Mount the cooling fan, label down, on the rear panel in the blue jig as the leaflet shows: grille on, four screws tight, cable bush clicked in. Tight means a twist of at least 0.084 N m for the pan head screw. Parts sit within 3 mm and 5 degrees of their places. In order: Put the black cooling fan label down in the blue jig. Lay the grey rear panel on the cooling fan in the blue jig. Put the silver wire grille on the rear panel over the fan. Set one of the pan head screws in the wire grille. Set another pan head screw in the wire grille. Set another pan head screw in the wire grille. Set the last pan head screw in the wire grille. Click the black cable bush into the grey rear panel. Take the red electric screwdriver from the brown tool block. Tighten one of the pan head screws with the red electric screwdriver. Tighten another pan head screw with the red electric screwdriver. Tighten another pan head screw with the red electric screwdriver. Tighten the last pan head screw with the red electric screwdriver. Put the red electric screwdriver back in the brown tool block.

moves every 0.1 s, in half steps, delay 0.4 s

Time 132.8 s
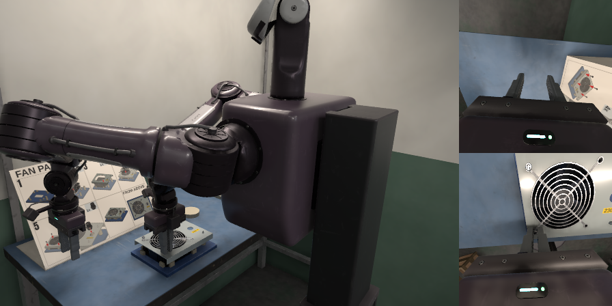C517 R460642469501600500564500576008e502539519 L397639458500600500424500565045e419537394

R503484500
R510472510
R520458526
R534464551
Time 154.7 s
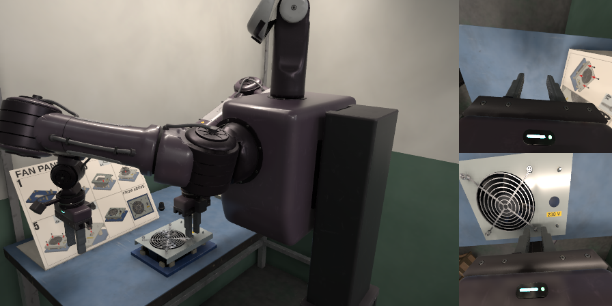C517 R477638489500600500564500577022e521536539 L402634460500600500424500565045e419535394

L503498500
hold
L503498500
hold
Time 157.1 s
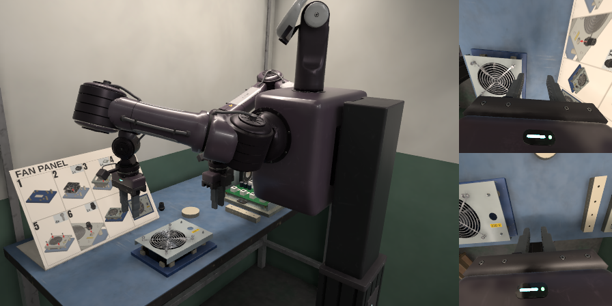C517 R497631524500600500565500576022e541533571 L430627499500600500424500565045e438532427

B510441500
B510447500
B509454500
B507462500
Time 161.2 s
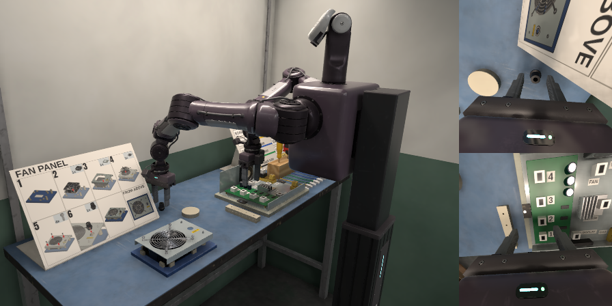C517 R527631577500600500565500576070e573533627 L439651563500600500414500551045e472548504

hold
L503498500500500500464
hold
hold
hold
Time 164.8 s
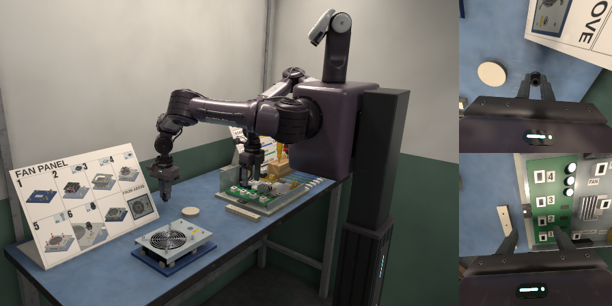C517 R527631577500600500565500576070e573533627 L443644565500600500414500551018e471544502

R503458500e502466501 L503458497e502468507
R503462500e502466501 L503460497e502468507
R503468500e499470502 L503466500e501472508
R503462500e499466502 L503462500e502468510
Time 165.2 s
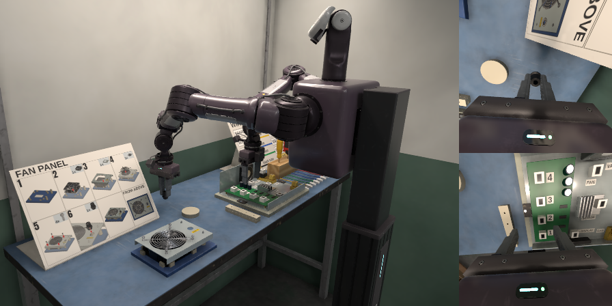C517 R527627577500600500565500576070e573530627 L443640565500600500414500551018e471541502

R501456498e500458500 L503456500e502462510
R503462500e500462500 L503460500e502466507
R504466498e499468502 L504466498e502470510
R503460500e499464502 L504460498e501464508
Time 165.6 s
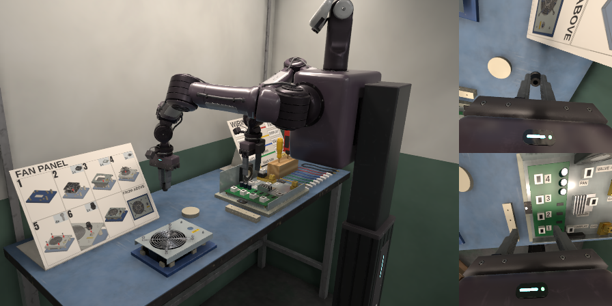C517 R527619577500600500565500576070e573522627 L443632565500600500414500551018e471533502

R503456500e500458500 L503456500e502460510
R503458500e500460500 L501456498e504462508
R503462500e500464500 L503462500e502468510
R501464498e500466500 L503462500e501470508
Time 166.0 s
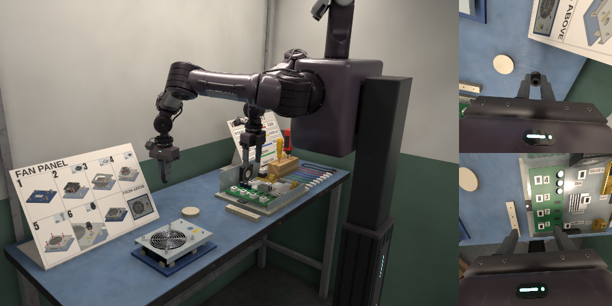C517 R527610577500600500565500576070e573514627 L443623565500600500414500551018e471525502

R503468500e500470500 L504466498e501470508
R503468500e499470502 L504466498e502472507
R503462500e499464502 L503462500e501468508
R503460500e499460502 L503460500e502462510
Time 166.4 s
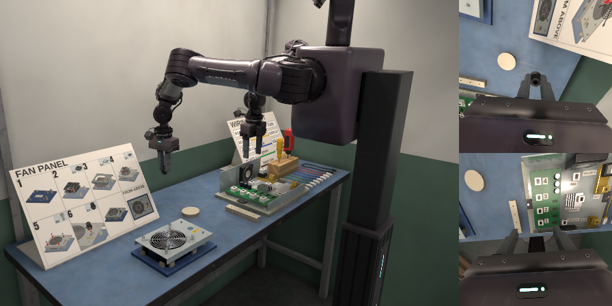C517 R527602577500600500565500576070e573505627 L443614565500600500414500551018e471516502

R503468500e497464500 L504466498e503466513
R503478500e497476500 L504478498e504478511
Re498488499
hold
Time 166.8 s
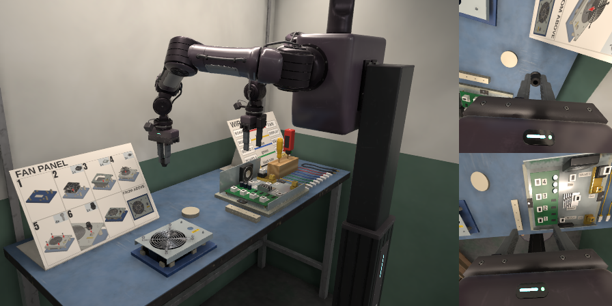C517 R527594577500600500565500576070e573497627 L443606565500600500414500551018e471508502

hold
hold
hold
R516498521500510500500
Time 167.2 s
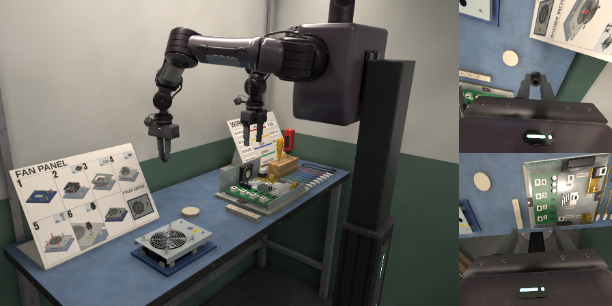C517 R527590577500600500565500576070e573492627 L443603565500600500414500551018e471502502

R529498547500520500500
R539498573499528502500
R546498589499534502500 L504496501
R552498594500538500500
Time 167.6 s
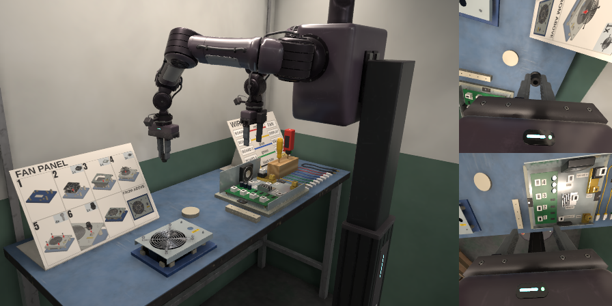C517 R527590577500600500565500576070e573491627 L443603565500600500414500551018e471502502

R551498593501538498500
R549500592501536498500e583502521
R548498590500536500500e585502515
R547498592502538501500e582506510
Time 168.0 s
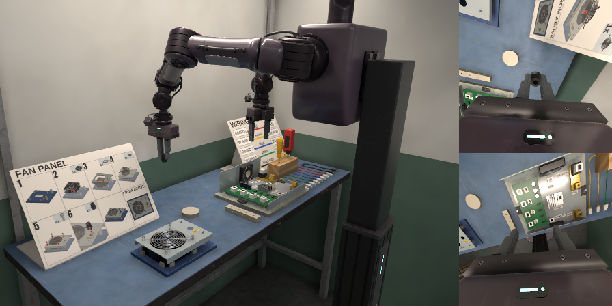C517 R535590594499600499581501559070e588492635 L443603565500600500414500551018e471502502

R548500593501538498500
R549498592501538498500
R549498592500538500500
R549498592500536500500
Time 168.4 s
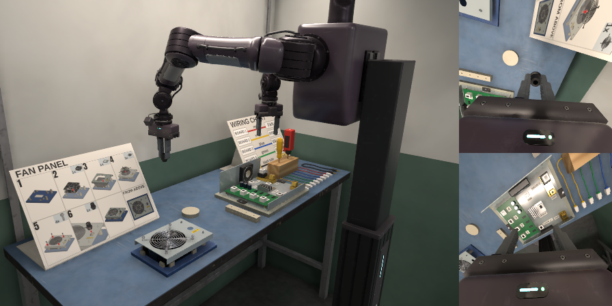C517 R546590615499600499594501534070e608493640 L443603565500600500414500551018e471502502

R549498592501536498500
R547498592503538500500e533504494
R546498589503538500500e525502495
R548498590500538500500e519502495
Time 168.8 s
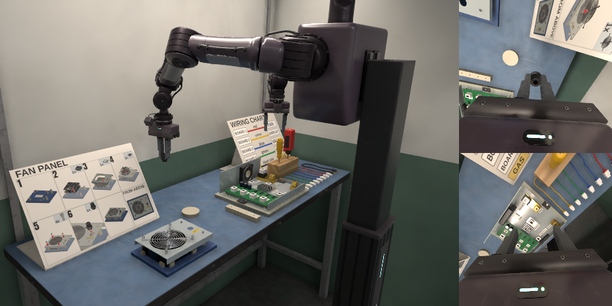C517 R557590636499600499600501505070e625496640 L443603565500600500414500551018e471502502

R548498590500538500500
R547496592501538498500
R548498590501536498500
R546498589502536501500
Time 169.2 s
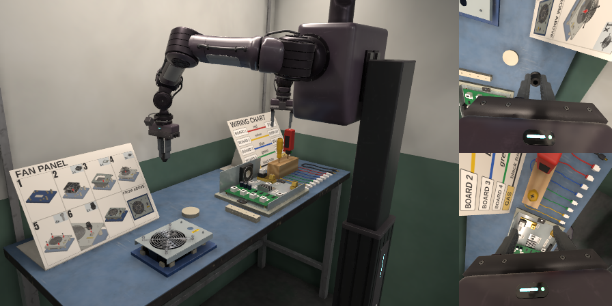C517 R567590656499600499597500476070e635498639 L443603565500600500414500551018e471502502

R548498590503538500500
R546500589501538498500
R541506582500534500500
R530522555503524500500
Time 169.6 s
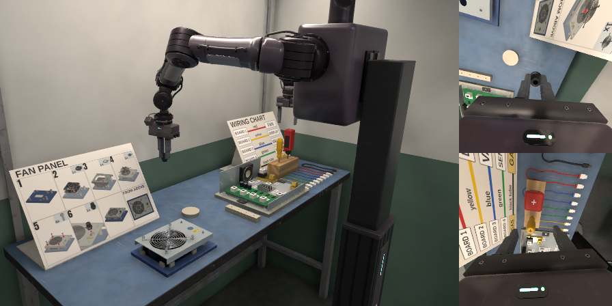C517 R578590677499600499587500450070e637499638 L443603565500600500414500551018e471502502

R517534527503512500500
R507524508
hold
hold
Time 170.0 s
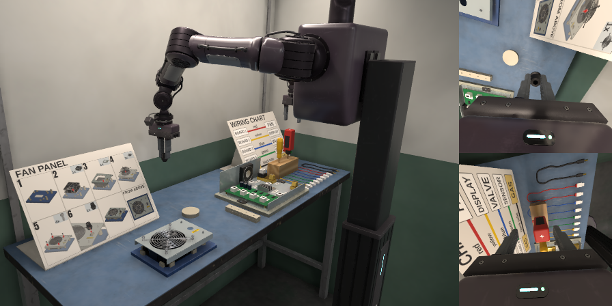C517 R587592696499600499570500429070e632500639 L443603565500600500414500551018e471502502

hold
R501498496
hold
R499498494
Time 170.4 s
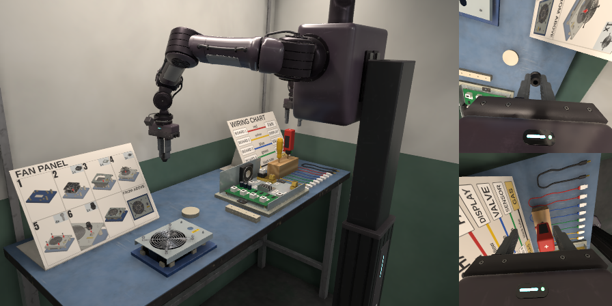C517 R588596699499600500568500427070e630503640 L443603565500600500414500551018e471502502

R499498492
R501496493
Re483492502
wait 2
R495494481500498500500
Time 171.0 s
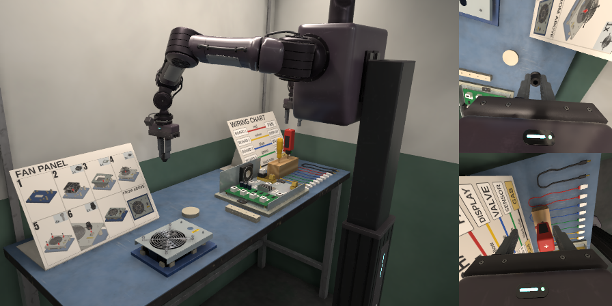C517 R588597698499600500568501427070e630503640 L443603565500600500414500551018e471502502

R487490466500492500500
R481484451500486500500
R479482444501486498500
R483494455501488498500
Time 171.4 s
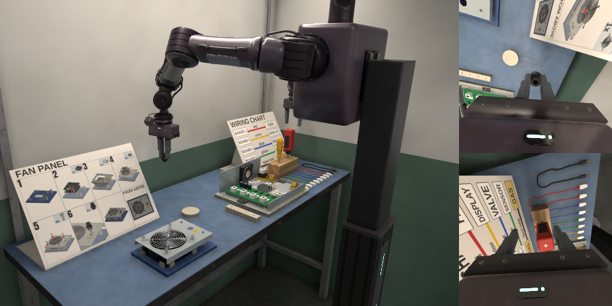C517 R588596698499600500568500427070e630501640 L443603565500600500414500551018e471502502

R490506468500492500500
R495508483
hold
hold
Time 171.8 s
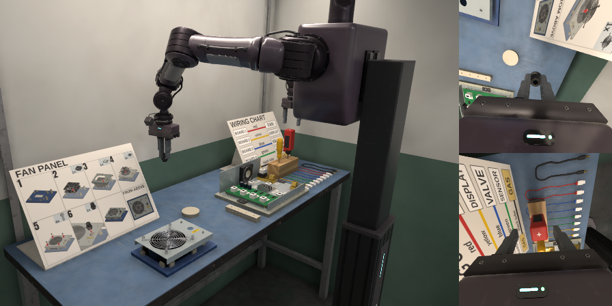C517 R584594689500600500574500433070e635500639 L443603565500600500414500551018e471502502

hold
hold
hold
hold
